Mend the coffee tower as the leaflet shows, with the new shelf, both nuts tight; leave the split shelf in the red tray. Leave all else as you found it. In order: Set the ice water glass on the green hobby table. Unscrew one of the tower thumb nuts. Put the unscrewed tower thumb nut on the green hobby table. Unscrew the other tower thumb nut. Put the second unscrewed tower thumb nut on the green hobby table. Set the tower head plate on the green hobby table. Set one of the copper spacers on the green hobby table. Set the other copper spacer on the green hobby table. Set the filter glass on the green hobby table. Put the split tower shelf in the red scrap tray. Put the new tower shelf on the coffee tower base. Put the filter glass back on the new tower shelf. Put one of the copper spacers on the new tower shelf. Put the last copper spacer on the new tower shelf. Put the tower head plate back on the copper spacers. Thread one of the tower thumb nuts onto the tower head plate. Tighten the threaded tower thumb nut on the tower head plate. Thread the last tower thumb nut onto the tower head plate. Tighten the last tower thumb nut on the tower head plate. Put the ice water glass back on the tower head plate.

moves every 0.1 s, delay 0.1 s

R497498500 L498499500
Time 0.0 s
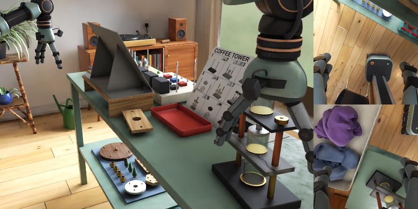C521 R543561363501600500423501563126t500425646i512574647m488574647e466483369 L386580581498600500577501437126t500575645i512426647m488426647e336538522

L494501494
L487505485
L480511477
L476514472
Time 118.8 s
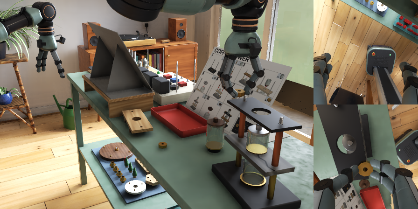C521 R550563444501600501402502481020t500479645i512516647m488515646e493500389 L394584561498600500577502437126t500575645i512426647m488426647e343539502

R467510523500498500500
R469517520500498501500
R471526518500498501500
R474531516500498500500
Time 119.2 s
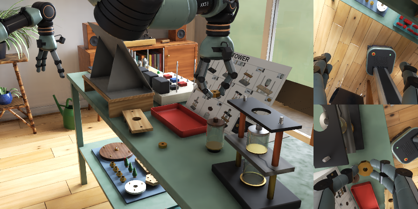C521 R536568454501600501402501478020t500479645i512516647m488515646e487509392 L394584561498600500577502437126t500575645i512426647m488426647e343539502

R473534514
R473534513500498500500
R473535513500498500500
R474537513500498500500
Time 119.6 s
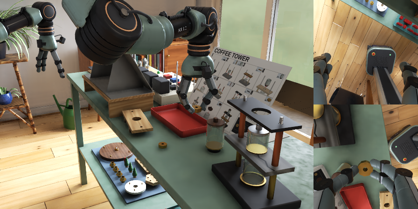C521 R526582460501600501403501475020t500479645i512516647m488515646e477521398 L394584561498600500577502437126t500575645i512426647m488426647e343539502

R478539510
R483540506
R485541505
R485540506
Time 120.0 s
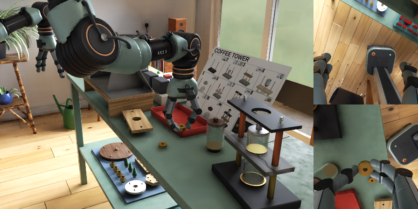C521 R516599464500600500404501474020t500479645i512516647m488515646e465530405 L394584561498600500577501437126t500575645i512426647m488426647e343539502

R485541507
R486542507
R492534505
R497526503
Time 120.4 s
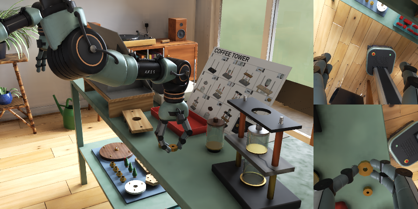C521 R511617467500600500404501474020t500479645i512516647m488515646e459534414 L394584561498600500577501437126t500575645i512426647m488426647e343539502

R501515501i500482492
R500508499
R500504499
R500502499
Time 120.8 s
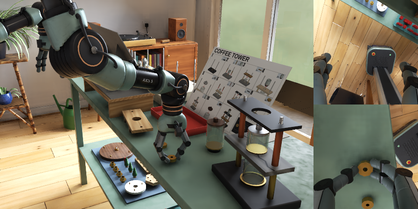C521 R510626468501600500404501474020t500479645i512516647m488515646e458535418 L394584561498600500577501437126t500575645i512426647m488426647e343539502

R500500500
hold
hold
hold
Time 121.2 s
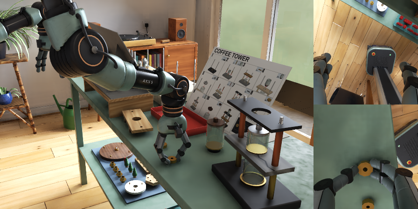C521 R511626468501600500404501474020t500479645i512516646m488515646e459535419 L394584561498600500577501437126t500575645i512426647m488426647e343539502

hold
R499501499
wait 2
Rt500515495i500486495m500490497
Rt500505499i500495499m500496499
Rt500499500i500501500m500501500
Rt500498500i500502500m500502500
R500501499t500497500i500503500m500503500
Rt500496500i500504500m500504500
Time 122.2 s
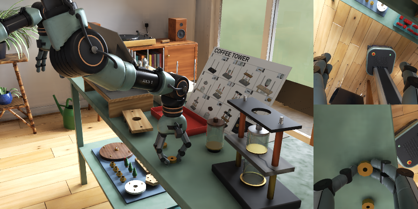C521 R511626468501600501404501474024t500477645i512518647m488517646e459535419 L394584561498600500577501437126t500575645i512426647m488426647e343539502

Rt500489500i500514500m500514500
Rt500487500i500516500m500512500
Rt500487500i500516500
Rt500491500i500511500
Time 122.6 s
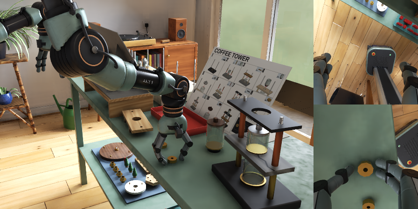C521 R511626468501600501404501474045t500467645i512529646m488528646e459535419 L394584561498600500577501437126t500575645i512426647m488426647e343539502

Rt500500501i500504500
Rt500507500i500495500m500496500
Rt500517497i500487498m500490498
Rt500524494i500481496m500484496
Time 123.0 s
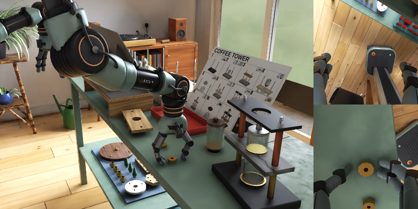C521 R511626468501600501404501474048t500465645i512532646m488528646e459535419 L394584561498600500577501437126t500575645i512426647m488426647e343539502

Rt500520495i500484497m500488497
R499498500t500490503i500509502m500511502
R499492500t500483504i500514503m500515503
R498484499t500485504i500512503m500512503
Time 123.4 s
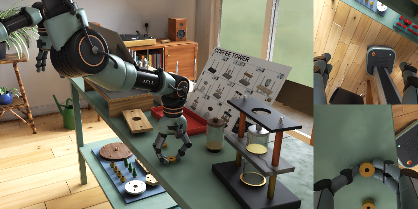C521 R511626468501600501404501474031t500476644i512524645m488524645e459535419 L394584561498600500577501437126t500575645i512426647m488426647e343539502

R499474499t500490501i500509501m500509501
R501465499t500497500i500504500m500504500
R506459497t500492499i500509499m500510499
R510456495t500497500i500503500m500503500
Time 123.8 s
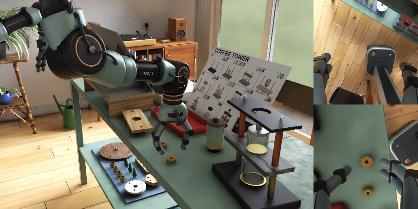C521 R511615468501600501404501474055t500463646i512535647m488535647e458534414 L394584561498600500577501437126t500575645i512426647m488426647e343539502

R511454494t500490500i500510500m500510500
R511454494t500496500i500504500m500503500
R513455494500499500500t500489500i500511500m500511500
R516456492t500496500i500504500m500504500
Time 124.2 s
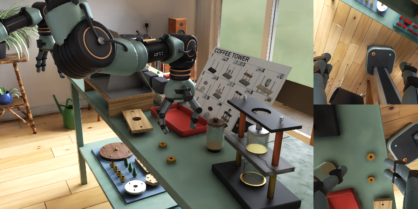C521 R516596466501600501404501474071t500455646i512543647m488543647e465530406 L394584561498600500577501437126t500575645i512426647m488426647e343539502

R520459489t500490500i500511500m500511500
R524462487t500497500i500504500m500504500
R525465485t500490500i500511500m500511500
R525465483t500497499i500503499m500503499
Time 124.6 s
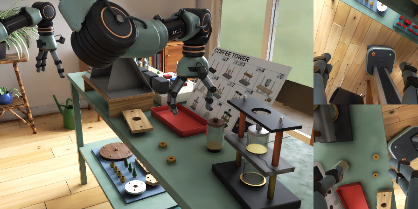C521 R525579461501600501404501473088t500447646i512552647m488552647e476522399 L394584561498600500577501437126t500575645i512426647m488426647e343539502

R524466483500499500500t500491499i500509499m500508499
R524468484t500498500i500502500m500502500
R528475481t500494500i500506500m500506500
R531484477t500497500i500503500
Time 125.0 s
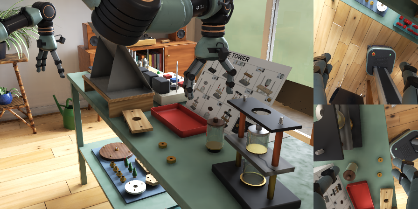C521 R537566454501600501404501472102t500440646i512559647m488559647e487510392 L394584561498600500577501437126t500575645i512426647m488426647e343539502

R533493474
R535496473
R534500474
R531502476
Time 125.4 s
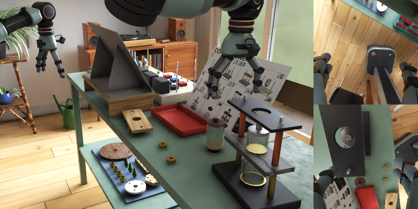C521 R552563444501600501404501472108t500437646i512562647m488562647e493502390 L394584561498600500577501437126t500575645i512426647m488426647e343539502

R524506481
R518509485
R513510488
R509507491
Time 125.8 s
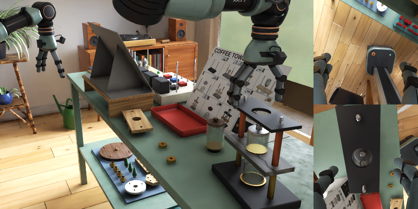C521 R562567436501600501404501472108t500437646i512562647m488562647e495501395 L394584561498600500577501437126t500575645i512426647m488426647e343539502

R503503495
R500500498
hold
hold
hold
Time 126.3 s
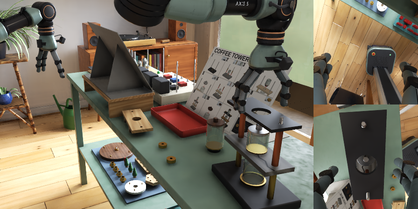C521 R564569434501600501404501472108t500437646i512562647m488562647e496502396 L394584561498600500577502437126t500575645i512426647m488426647e343539502

hold
R498498500
R497498500
hold
R498498500
hold
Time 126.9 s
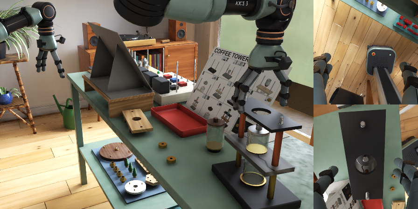C521 R564568434501600501404501472108t500437646i512562647m488562647e495502396 L394584561498600500577501437126t500575645i512426647m488426647e343539502

hold
R498502500t500505500i500498500m500498500
R498506500t500513501i500492501m500492501
R498510499t500505500i500495500m500496500
R499510499i500496500m500496500
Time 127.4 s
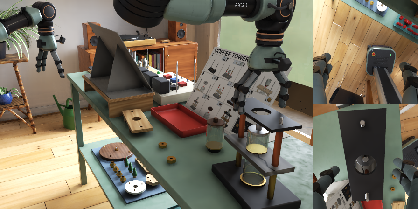C521 R564570435501600501404501472100t500442646i512559647m488560647e495503397 L394584561498600500577501437126t500575645i512426647m488426647e343539502

R498507500t500503500i500495500m500495500
Rt500498500i500499500m500499500
R498499500500499500500t500504500i500495500m500495500
Rt500513500i500487500m500488500
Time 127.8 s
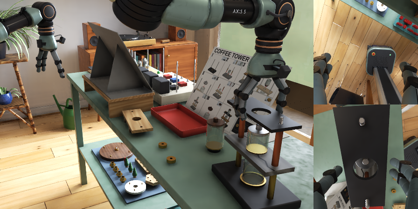C521 R564573434501600501404501472091t500446646i512554647m488554647e495504398 L394584561498600500577501437126t500575645i512426647m488426647e343539502

R499498499500500500500t500503500i500496500m500496500
Rt500500499i500496500m500496500
Rt500496500
Rt500509500i500490500m500491500
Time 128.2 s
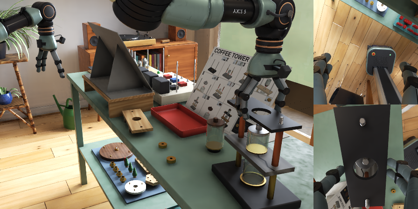C521 R564573434501600501404501472081t500450646i512547647m488548647e495504398 L394584561498600500577501437126t500575645i512426647m488426647e343539502

Rt500523498i500481498m500481498
Rt500529496i500476497m500477497
hold
Rt500529495i500475496m500476496
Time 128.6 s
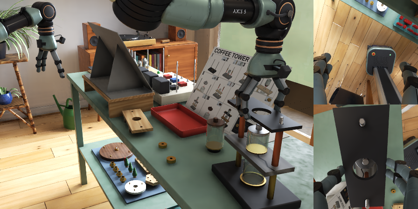C521 R564573434501600501404501472074t500453646i512544647m488544647e495504398 L394584561498600500577501437126t500575645i512426647m488426647e343539502

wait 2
R498498500
hold
R499496500
R500494500
R500492500
R499491501
R500490501
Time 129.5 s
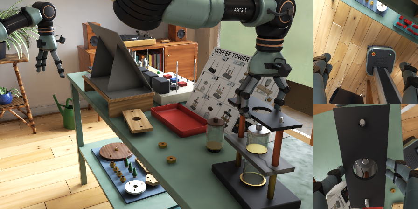C521 R564572434501600501404501472074t500453646i512544647m488544647e495504398 L394584561498600500577501437126t500575645i512426647m488426647e343539502

R500491500
R500491500
R500490500
R499489501
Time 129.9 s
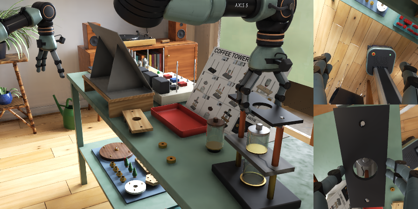C521 R564569434501600501404501472074t500453646i512544647m488544647e495503397 L394584561498600500577502437126t500575645i512426647m488426647e343539502

R499490501
R499491500
R499493500
hold
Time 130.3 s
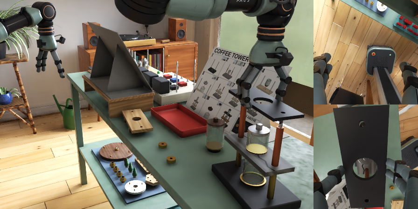C521 R564566435501600501404501472074t500453646i512544647m488544647e496501396 L394584561498600500577502437126t500575645i512426647m488426647e343539502

hold
hold
hold
R495495500
R491492502
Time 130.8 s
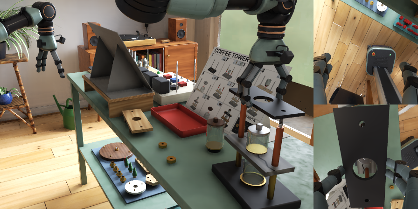C521 R564565435501600501404501472074t500453646i512544647m488544647e496501395 L394584561498600500577501437126t500575645i512426647m488426647e343539502

R482490507
R472491512
R464493518
R461497522
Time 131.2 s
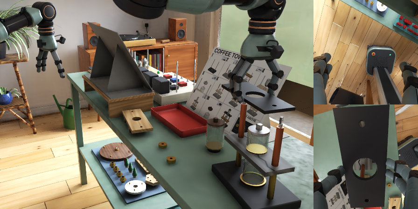C521 R558563437501600500404501472074t500453646i512544647m488544647e495498390 L394584561498600500577502437126t500575645i512426647m488426647e343539502

R462502524
R464508526
R465513526
R465516525
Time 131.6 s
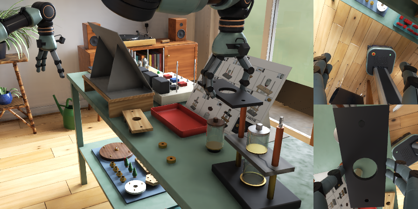C521 R543564447501600501404502472074t500453646i512544647m488544647e491500387 L394584561498600500577502437126t500575645i512426647m488426647e343539502

R465516524
R465516524
R468519524
R472524523
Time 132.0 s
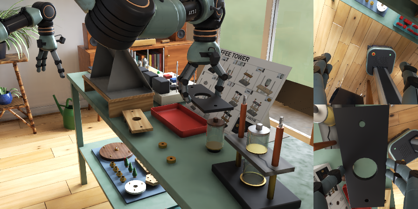C521 R528571457501600501404501472074t500453646i512544647m488544647e483513392 L394584561498600500577502437126t500575645i512426647m488426647e343539502

R477528522
R480531522
R480534522
R479535522
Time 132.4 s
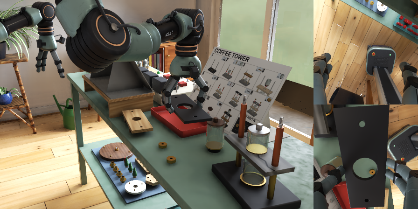C521 R518584467501600501404501472074t500453646i512544647m488544647e471527403 L394584561498600500577502437126t500575645i512426647m488426647e343539502

R479535523
R481534522
R484535518
R488537512
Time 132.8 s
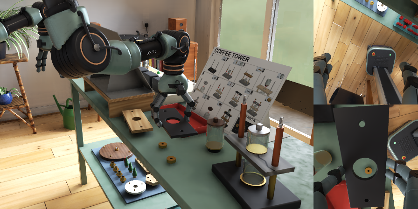C521 R510599476501600501404501472074t500453646i512544647m488544647e460534416 L394584561498600500577501437126t500575645i512426647m488426647e343539502

R493539507
R496541503
R499532500
R500520500
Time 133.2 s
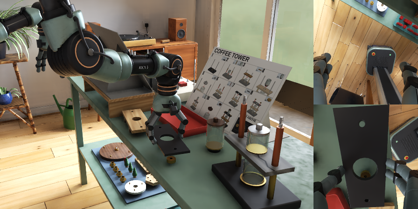C521 R507616480501600500404501472074t500453646i512544647m488544647e455536424 L394584561498600500577501437126t500575645i512426647m488426647e343539502

R500512500
R500507499
R500504499
R500503499
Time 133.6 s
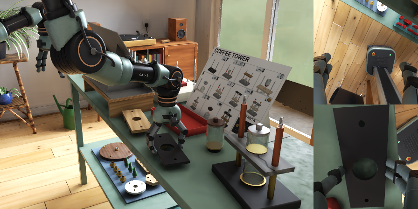C521 R507623480501600501404501472074t500453646i512544647m488544647e456536427 L394584561498600500577501437126t500575645i512426647m488426647e343539502

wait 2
Rt500522497i500481498m500482498
Rt500507500i500494500m500494500
Rt500499500i500501500m500501500
Rt500498500i500502500m500502500
Rt500497500i500503500m500503500
Rt500497500i500504500m500504500
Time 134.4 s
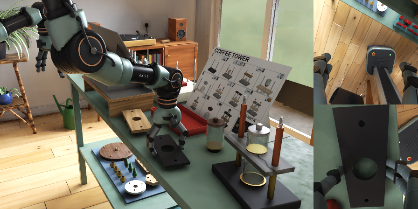C521 R507624480501600501404501472079t500450645i512546647m488546647e456536427 L394584561498600500577501437126t500575645i512426647m488426647e343539502

Rt500488500i500513500m500513500
Rt500490500i500513500
Rt500493500i500509500m500509500
hold
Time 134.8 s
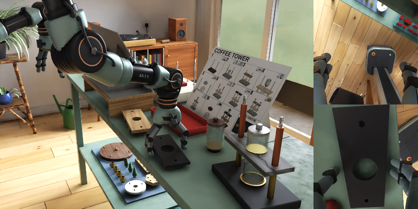C521 R507624480501600501404501472100t500440646i512557647m488557647e456536427 L394584561498600500577501437126t500575645i512426647m488426647e343539502

hold
hold
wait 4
R500500500
hold
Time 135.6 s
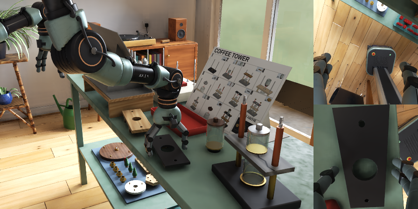C521 R507624480501600501404501472103t500439646i512559647m488559647e456536427 L394584561498600500577501437126t500575645i512426647m488426647e343539502

hold
hold
R499492499
R499483499t500502500
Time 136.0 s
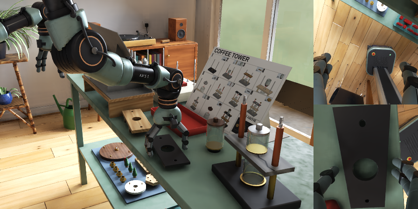C521 R507624480501600501404501472103t500439646i512559647m488559647e457536428 L394584561498600500577501437126t500575645i512426647m488426647e343539502

R501473499t500501500
R504466499t500505500i500497500m500497500
R511462498i500496500m500496500
R517460497t500504500
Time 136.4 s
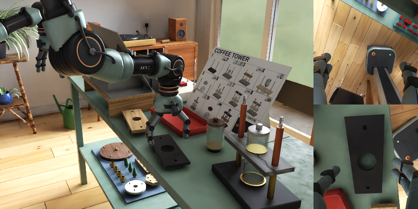C521 R509613480501600501404501472099t500442646i512558647m488558647e456536424 L394584561498600500577501437126t500575645i512426647m488426647e343539502

R522458495i500496500m500496500
R523458494t500506500i500496500m500492500
R526461493t500508500i500496500m500496500
R531465493t500509500i500492500m500496500
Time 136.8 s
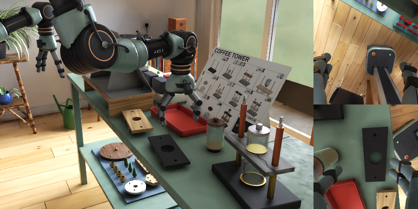C521 R518596478501600501404501472088t500447646i512553647m488551647e464533419 L394584561498600500577501437126t500575645i512426647m488426647e343539502

R537474492i500496500m500496500
R542482492t500502500i500496500
R544485491t500504500i500495500m500496500
R545485490t500503500m500496500
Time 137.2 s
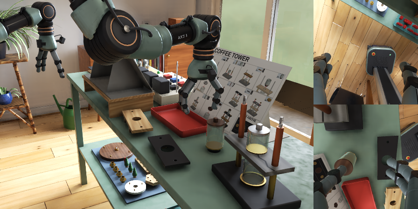C521 R535586475501600501404501472077t500454646i512548647m488547647e477527420 L394584561498600500577501437126t500575645i512426647m488426647e343539502

R542488484t500501500i500495500m500495500
R537493476t500504500i500495500
R529498471i500495500m500495500
R523501469t500504500i500495500m500495500
